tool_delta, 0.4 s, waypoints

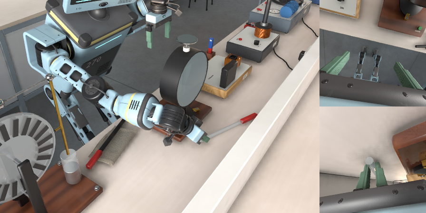R 168 803 859, 60 73 33, -54 7 84, 13. L 0 580 1205, 0 100 0, -59 0 -81, 110. Camera 820, 0 61 79, 100 -1 0

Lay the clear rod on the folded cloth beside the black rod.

R516498482499500499487 L500500500
